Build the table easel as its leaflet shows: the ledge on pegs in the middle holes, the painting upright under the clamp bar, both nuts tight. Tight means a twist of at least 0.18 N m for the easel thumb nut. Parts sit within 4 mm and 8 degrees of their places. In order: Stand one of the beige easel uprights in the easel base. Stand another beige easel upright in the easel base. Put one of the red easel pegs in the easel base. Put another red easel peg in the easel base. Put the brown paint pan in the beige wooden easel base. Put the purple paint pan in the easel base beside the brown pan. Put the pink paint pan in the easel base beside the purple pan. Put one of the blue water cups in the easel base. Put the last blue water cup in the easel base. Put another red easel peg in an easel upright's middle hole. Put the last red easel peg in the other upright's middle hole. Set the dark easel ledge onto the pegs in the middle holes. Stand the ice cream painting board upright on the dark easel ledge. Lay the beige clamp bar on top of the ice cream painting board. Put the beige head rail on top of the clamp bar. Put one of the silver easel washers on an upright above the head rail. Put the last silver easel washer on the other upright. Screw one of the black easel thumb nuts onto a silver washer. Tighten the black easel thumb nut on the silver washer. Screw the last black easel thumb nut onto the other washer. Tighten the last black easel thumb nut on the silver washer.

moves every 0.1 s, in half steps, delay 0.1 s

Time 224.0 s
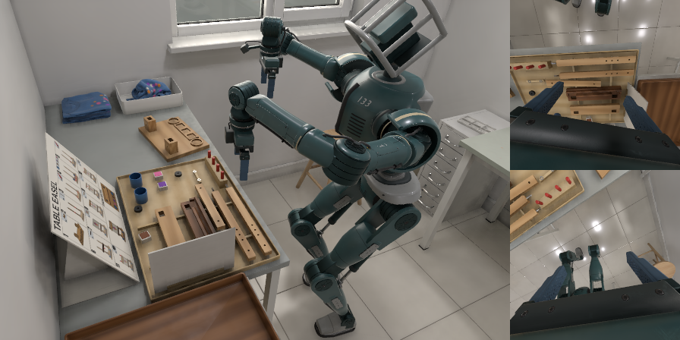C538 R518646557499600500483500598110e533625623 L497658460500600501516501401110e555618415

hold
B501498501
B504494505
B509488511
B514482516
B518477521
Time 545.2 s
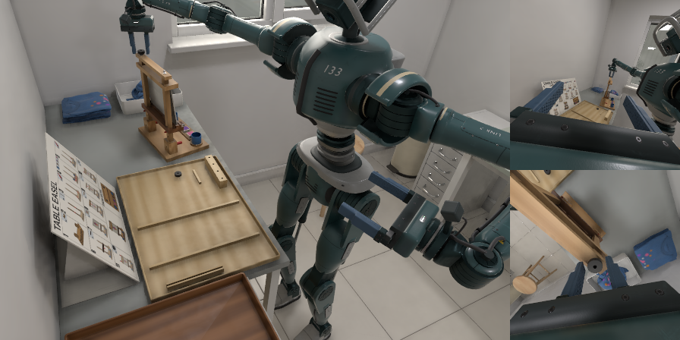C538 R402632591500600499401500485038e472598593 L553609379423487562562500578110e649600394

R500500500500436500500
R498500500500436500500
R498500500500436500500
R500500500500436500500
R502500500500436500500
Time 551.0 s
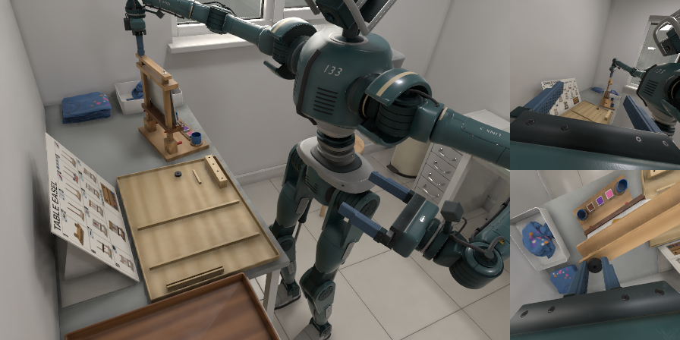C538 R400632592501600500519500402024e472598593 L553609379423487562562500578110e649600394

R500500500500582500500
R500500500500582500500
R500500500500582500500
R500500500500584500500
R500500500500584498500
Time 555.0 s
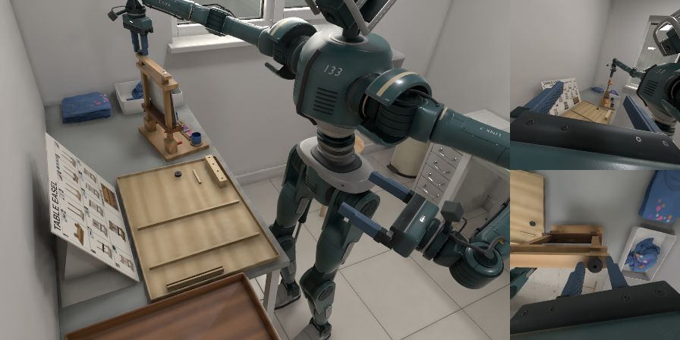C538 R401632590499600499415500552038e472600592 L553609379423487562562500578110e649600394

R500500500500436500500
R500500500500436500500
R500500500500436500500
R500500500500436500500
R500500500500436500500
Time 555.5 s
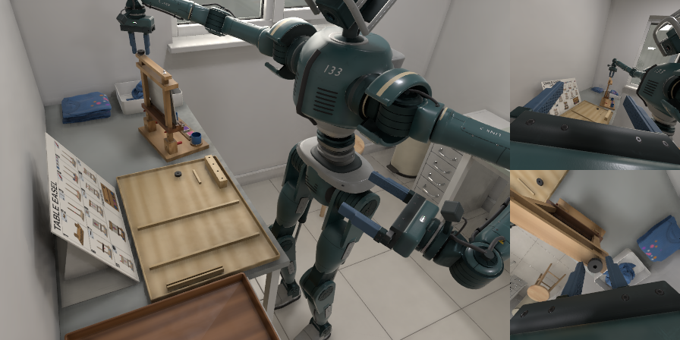C538 R402632591500600498400500502038e472600592 L553609379423487562562500578110e649600394

R500500500500438500500
R500500500500438500500
R500500500500436500500
R500500500500436500500
R500500500500436500500
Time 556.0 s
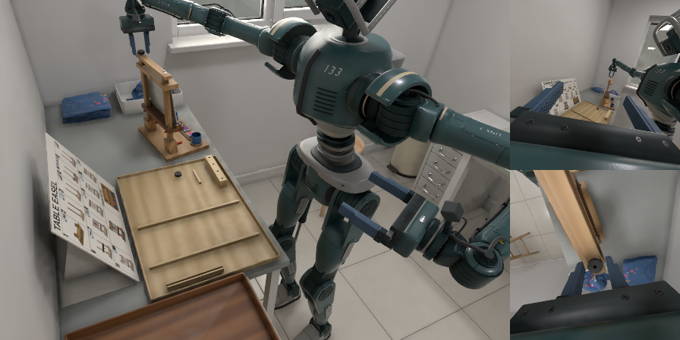C538 R401632592501600499415500447038e471600592 L553609379423487562562500578110e649600394

R500500500500436500500
R500500500500436500500
R500500500500436502500
R500500500500436502500
R502500502500438500500
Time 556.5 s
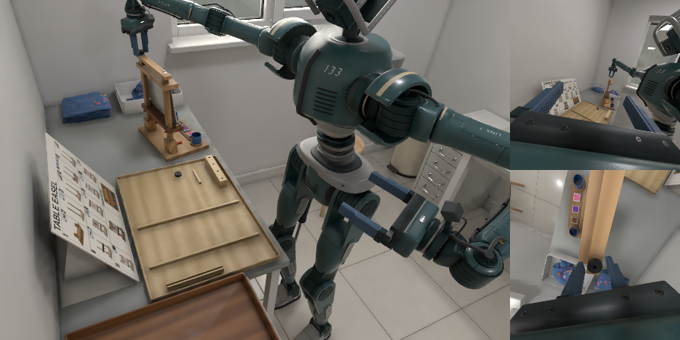C538 R401632592501600500464500407038e472599592 L553609379423487562562500578110e649600394

R500500500500438500500
R500500500500436500500
R498500500500436500500
R500500500500436500500
R500500500500436500500
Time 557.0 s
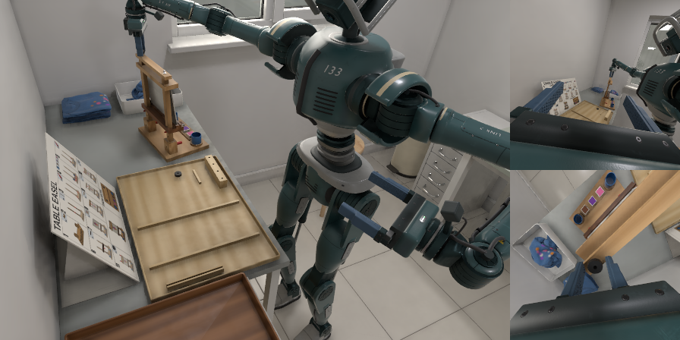C538 R400632592501600500514500401038e472599592 L553609379423487562562500578110e649600394

R500500500500436500500
R500500500500442500500
R500500500500464500500
R500500500
hold
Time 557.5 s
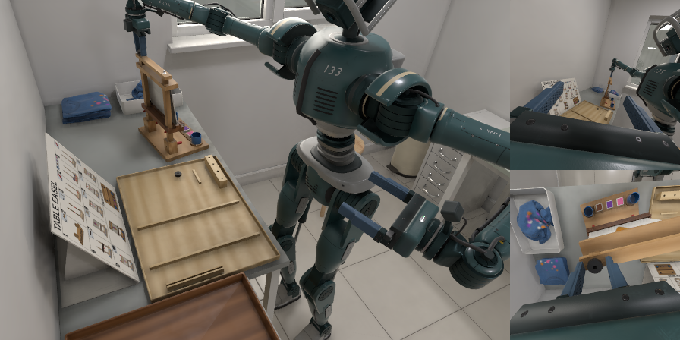C538 R400632592501600501561500420038e472599593 L553609379423487562562500578110e649600394

hold
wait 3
R500500500500500500496
hold
hold
R500500500500500500496
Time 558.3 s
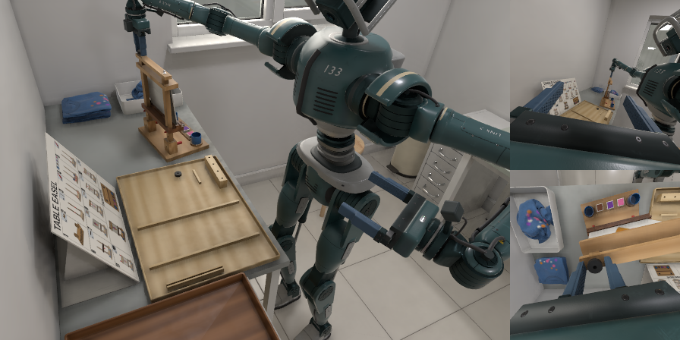C538 R400632592501600501561500421034e472599593 L553609379423487562562500578110e649600394

hold
R500500500500500500496
hold
R500500500500500500496
hold
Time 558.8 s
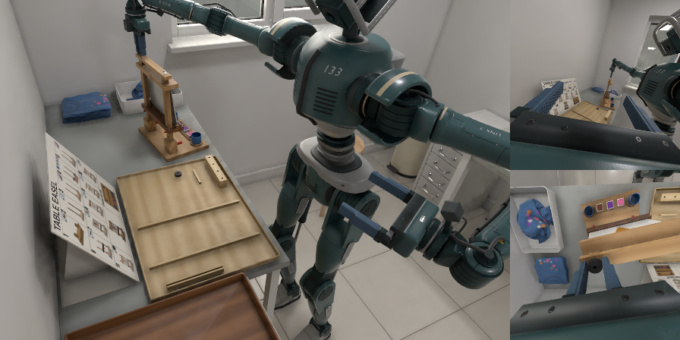C538 R400632592501600501561500421025e472599593 L553609379423487562562500578110e649600394

R500500500500500500496
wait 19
R500500500500508500500
R500500500500536500500
R500500500500566500500
R500500500500580500500
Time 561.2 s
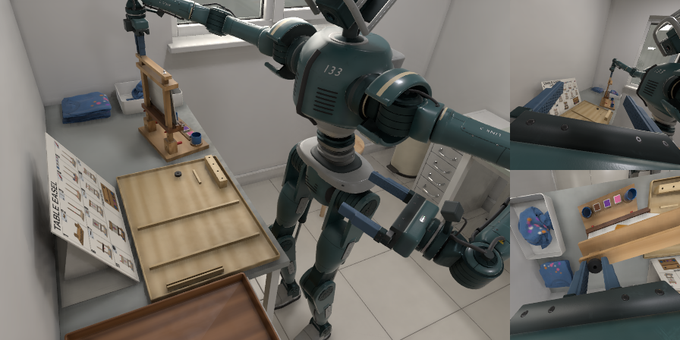C538 R400632592501600501540500408024e472600592 L553609379423487562562500578110e649600394

R500500500500582500500
R500500500500582500500
R500500500500582500500
R500500500500582500500
R500500500500582500500
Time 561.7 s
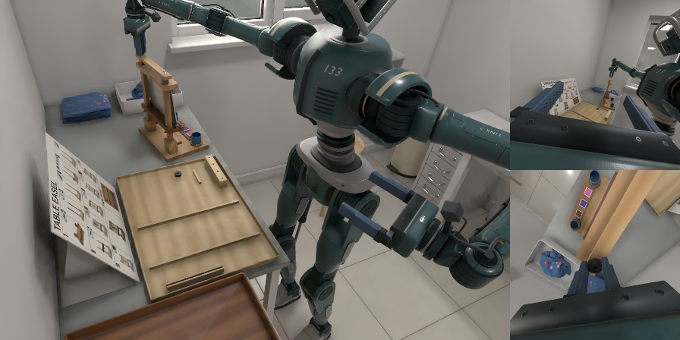C538 R401632592501600499467500406024e472600592 L553609379423487562562500578110e649600394

R498500500500582500500
R498500500500582500500
R500500500500584500500
R500500500500584500500
R500500500500582500500
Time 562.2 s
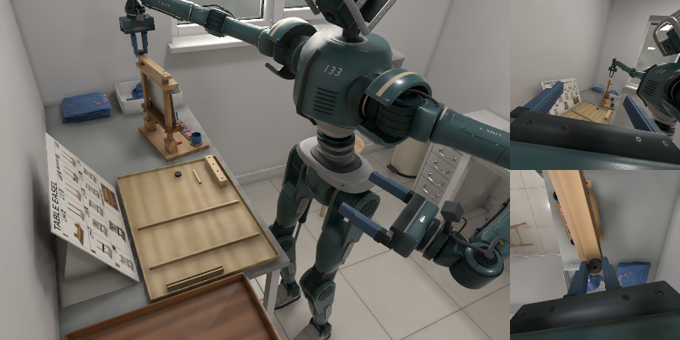C538 R401632591501600499415500447024e471600592 L553609379423487562562500578110e649600394

R500500500500582500500
R500500500500582500500
R500500502500582500500
R500500502500582498500
R500500500500582498500
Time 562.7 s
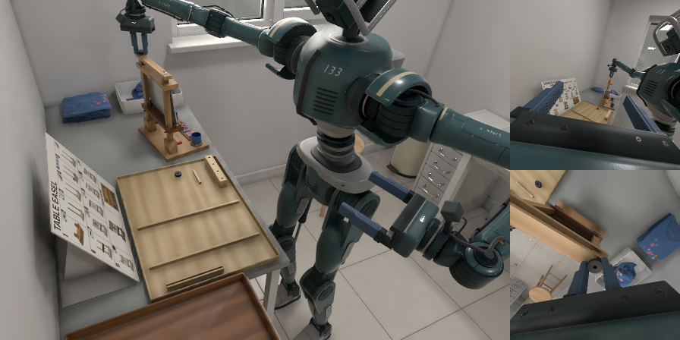C538 R401632591500600498403500526024e471601591 L553609379423487562562500578110e649600394

R500500500500582500500
R500500500500582500500
R500500502500576500500
R500500502500546500500
R500500500500516500500
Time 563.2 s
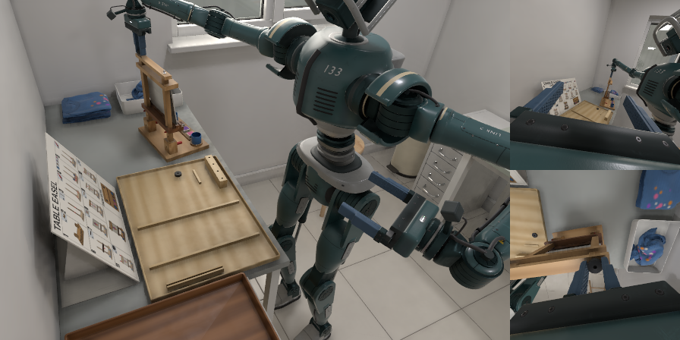C538 R401632590499600499437500578024e471601592 L553609379423487562562500578110e649600394

hold
hold
R500500500500500500514
hold
hold
hold
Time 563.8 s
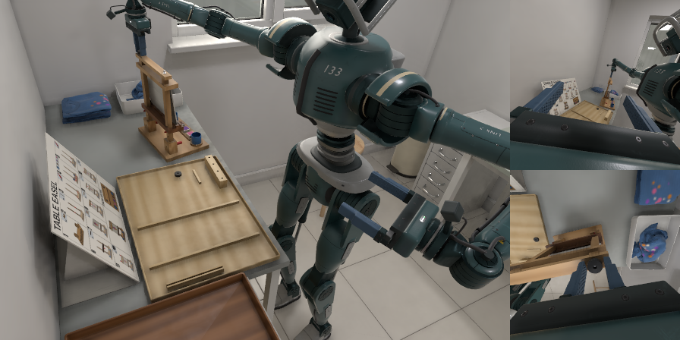C538 R401632590499600499439501579037e471601592 L553609379423487562562500578110e649600394

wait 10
R500500500500494500500
R500500500500472500500
R500500500500448500500
R500500500500438500500
R502500500500436500500
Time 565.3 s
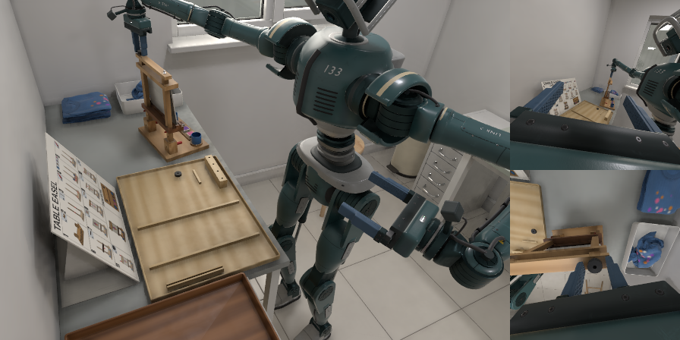C538 R401632590499600498425500566038e471601592 L553609379423487562562500578110e649600394

R502500500500436500500
R500500500500436500500
R500500500500436500500
R500500500500436500500
R500500500500438500500
